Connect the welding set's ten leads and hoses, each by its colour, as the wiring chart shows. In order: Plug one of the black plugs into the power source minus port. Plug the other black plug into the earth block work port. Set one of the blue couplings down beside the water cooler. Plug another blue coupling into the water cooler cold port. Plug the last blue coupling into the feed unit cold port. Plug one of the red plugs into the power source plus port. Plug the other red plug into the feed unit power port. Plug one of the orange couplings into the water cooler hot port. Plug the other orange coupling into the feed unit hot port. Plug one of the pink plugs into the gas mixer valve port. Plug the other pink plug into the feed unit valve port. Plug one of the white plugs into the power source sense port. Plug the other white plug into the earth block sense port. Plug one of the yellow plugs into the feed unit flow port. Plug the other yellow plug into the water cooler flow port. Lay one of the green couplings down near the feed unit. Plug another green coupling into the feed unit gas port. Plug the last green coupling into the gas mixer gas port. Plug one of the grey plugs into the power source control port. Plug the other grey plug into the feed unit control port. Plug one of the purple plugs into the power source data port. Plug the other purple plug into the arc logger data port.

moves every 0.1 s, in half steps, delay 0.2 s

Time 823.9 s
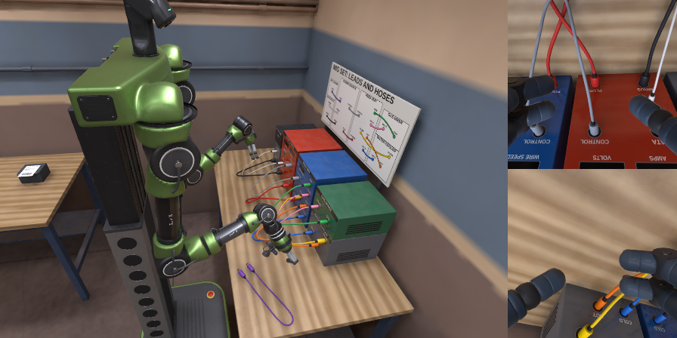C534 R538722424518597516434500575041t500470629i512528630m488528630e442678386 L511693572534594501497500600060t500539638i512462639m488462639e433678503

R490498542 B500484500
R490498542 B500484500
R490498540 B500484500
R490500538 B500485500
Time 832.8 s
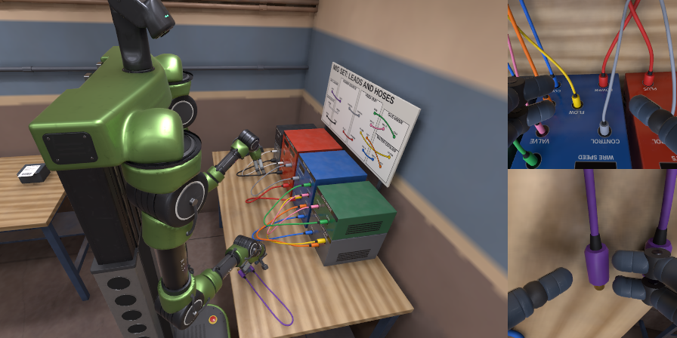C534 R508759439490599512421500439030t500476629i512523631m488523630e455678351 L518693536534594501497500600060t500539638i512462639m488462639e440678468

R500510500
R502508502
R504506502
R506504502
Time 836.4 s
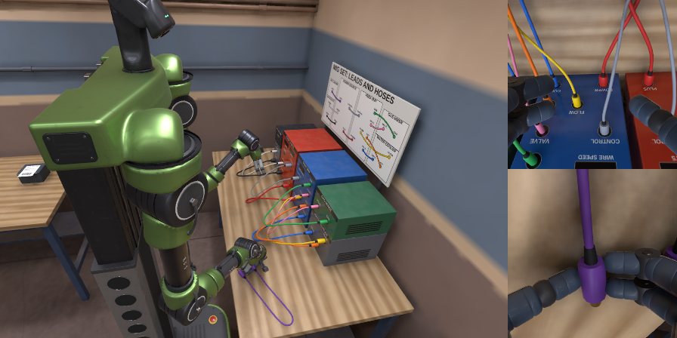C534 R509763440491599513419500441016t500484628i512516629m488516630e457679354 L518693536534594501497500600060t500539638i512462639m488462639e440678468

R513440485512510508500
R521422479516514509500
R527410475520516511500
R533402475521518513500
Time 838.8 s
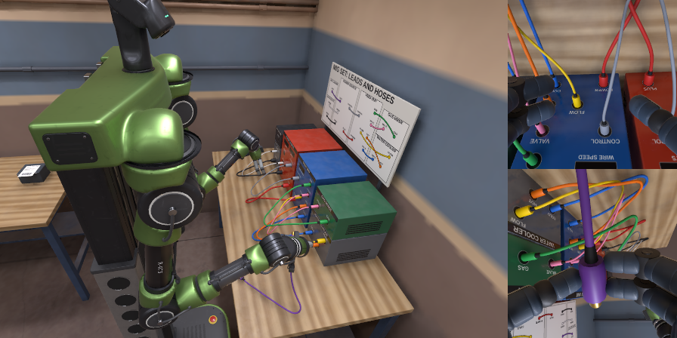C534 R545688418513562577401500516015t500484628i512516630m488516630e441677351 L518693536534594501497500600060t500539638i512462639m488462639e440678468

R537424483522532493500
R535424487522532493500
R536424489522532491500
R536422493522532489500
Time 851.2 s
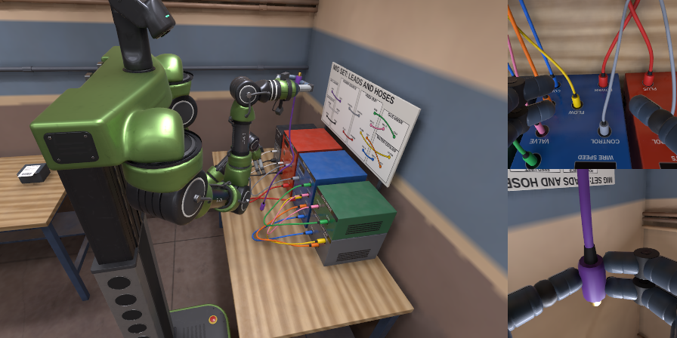C534 R538564482553504585415500553014t500484628i512516630m488516630e486645424 L518693536534594501496500600060t500539638i512462639m488462639e440678468

R472512551500490500500
R479508533
R489504516
hold
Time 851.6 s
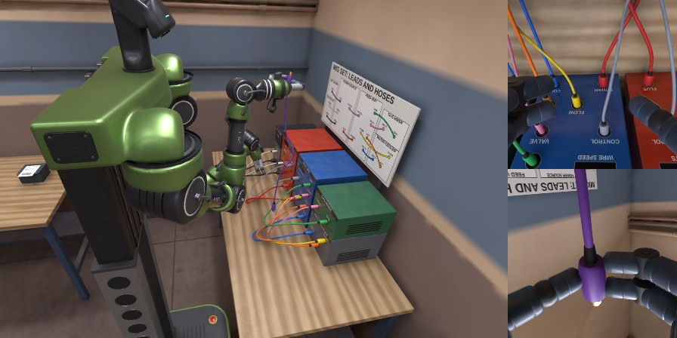C534 R534566492548504588412500548014t500484628i512516630m488516630e482645425 L518693536534594501496500600060t500539638i512462639m488462639e440678468

R496498500
hold
hold
hold
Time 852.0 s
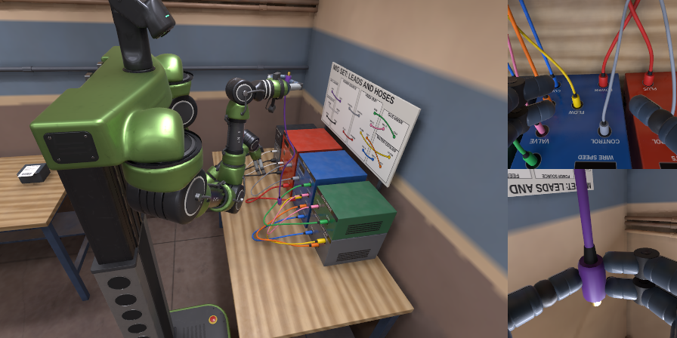C534 R533566493547504588412500547014t500484628i512516630m488516630e482645425 L519693536534594501497500600060t500539638i512462639m488462639e440678468

hold
hold
R498498494
R496498494
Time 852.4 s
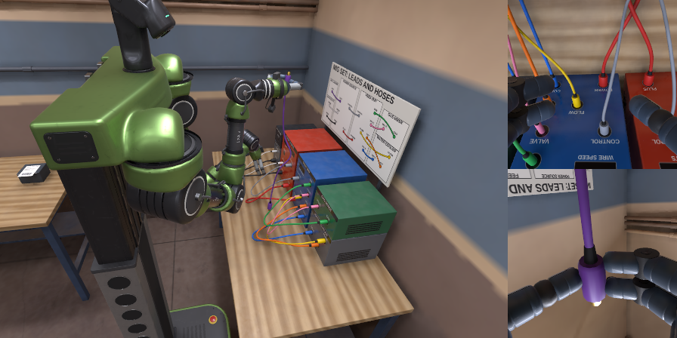C534 R533566493547504588412500547014t500484628i512516630m488516630e482645425 L518693536534594501497500600060t500539638i512462639m488462639e440678468

R496498494
hold
hold
hold
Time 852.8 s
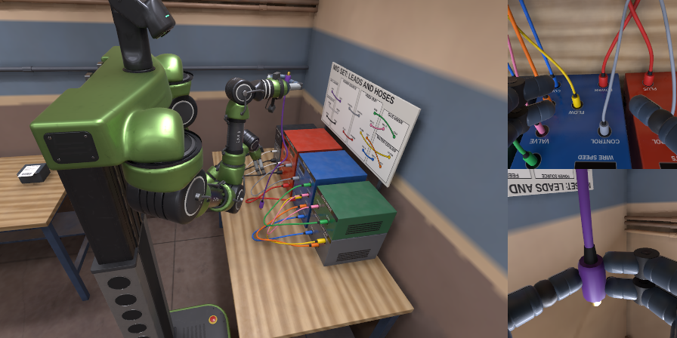C534 R533566493547504588412500547014t500484628i512516630m488516630e482645425 L518693536534594501497500600060t500539638i512462639m488462639e440678468

hold
B500502500
B500507500
B500512500
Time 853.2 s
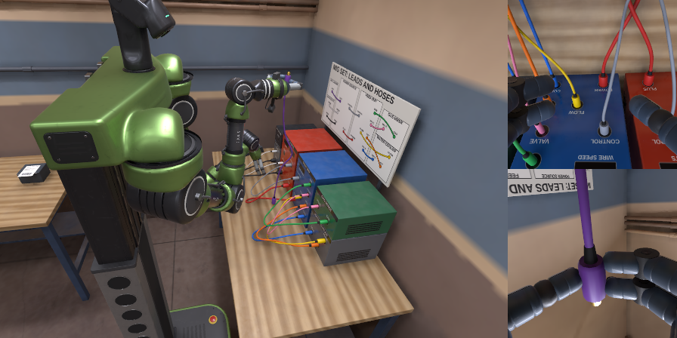C534 R533566493547504588412500547014t500484628i512516630m488516630e482645425 L518693536534594501496500600060t500539638i512462639m488462639e440678468

B500516500
B500521500
B500526500
B500530500
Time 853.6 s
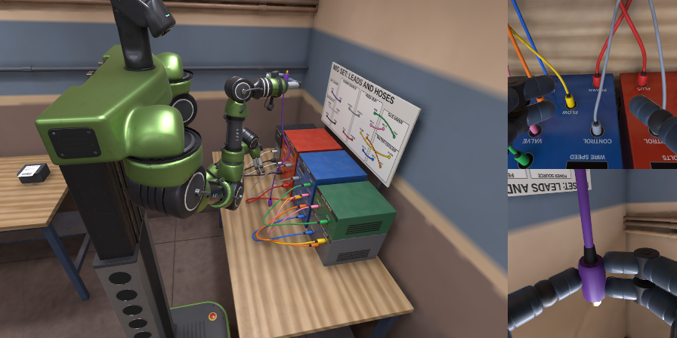C534 R532566499547504588412500547014t500484628i512516630m488516630e480645432 L517693543534594501496500600060t500539638i512462639m488462639e439678475

B500534500
B500538500
B500542500
B500545500
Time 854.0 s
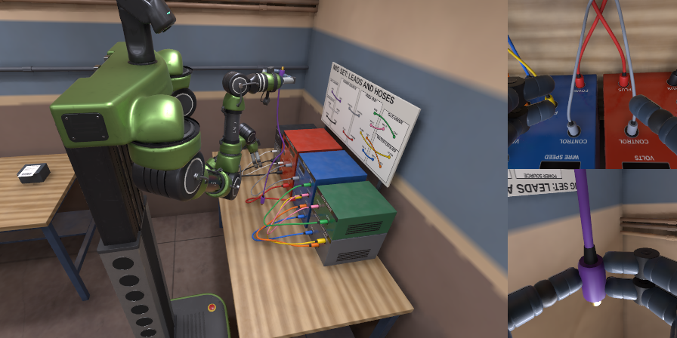C534 R529566514547504588412500547014t500484628i512516630m488516630e477645446 L514693557534594501496500600060t500539638i512462639m488462639e436678490

B500548500
B500551500
B500554500
B500556500
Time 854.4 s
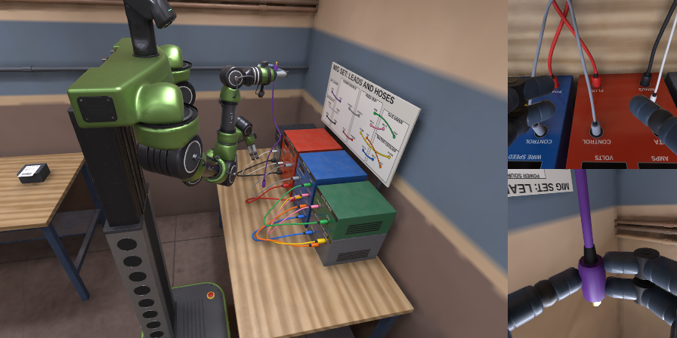C534 R524566534547504588412500547014t500484628i512516630m488516630e473645467 L510693578534594501497500600060t500539638i512462639m488462639e431678510

B500558500
B500560500
R498498496 B500562500
B500562500
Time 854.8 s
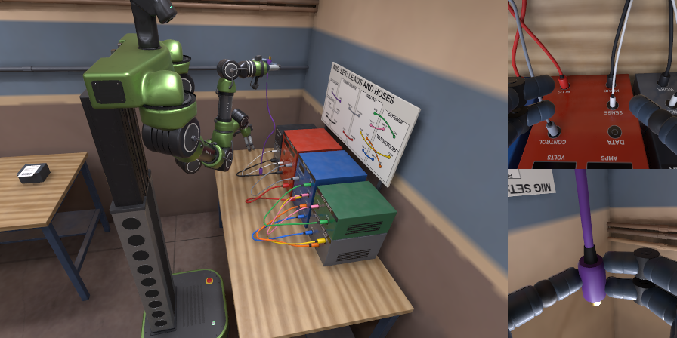C534 R519566559547504588412500547014t500484628i512516630m488516630e468645492 L504693603534594501497500600060t500539638i512462639m488462639e426678535

B500563500
B500563500
B500563499
B500562500
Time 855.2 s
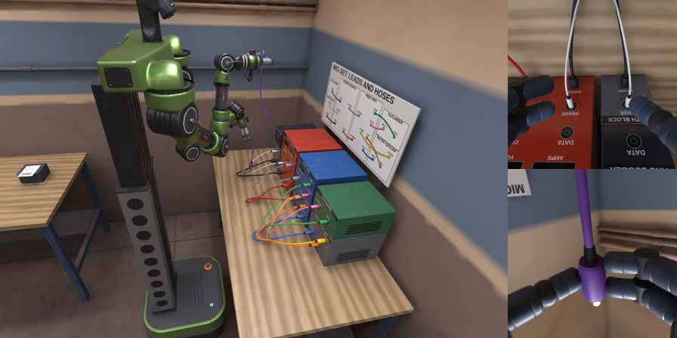C534 R513566587547504588412500547014t500484628i512516630m488516630e462645519 L499693630534594501497500600060t500539638i512462639m488462639e420678562

B500561500
B500560500
B499558500
B499556500
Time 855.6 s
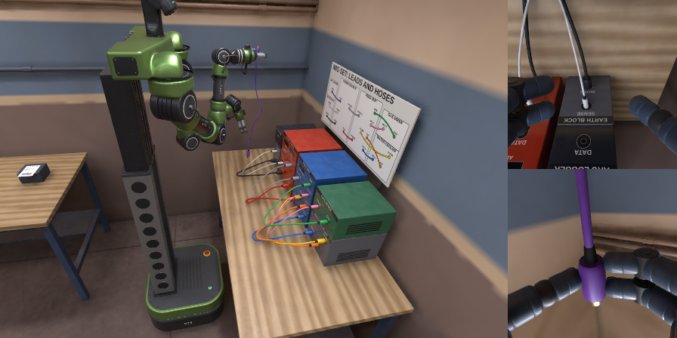C534 R508566613547504588412500547014t500484628i512516630m488516630e456645545 L493693657534594501497500600060t500539638i512462639m488462639e415678589

B500554500
B500552500
B500549500
B500545500
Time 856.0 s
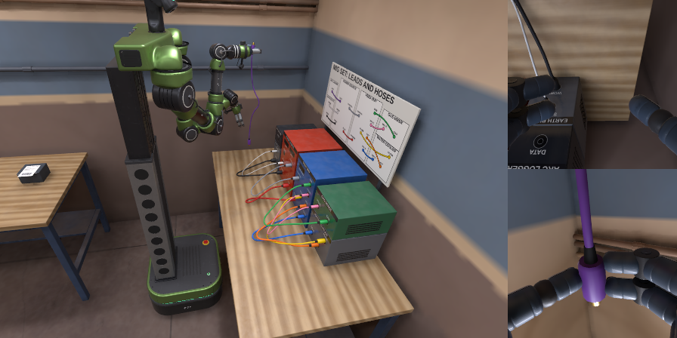C534 R502566637547504588412500547014t500484628i512516630m488516630e451645569 L488693680534594501497500600060t500539638i512462639m488462639e410678612

B500542500
B500538500
B500534500
B500530500
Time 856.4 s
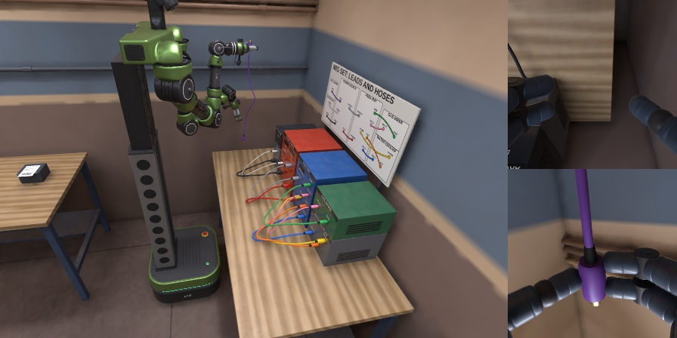C534 R499566655547504588412500547014t500484628i512516630m488516630e447645587 L484693699534594501497500600060t500539638i512462639m488462639e406678631

B500526500
B500521500
B500517500
B500512500
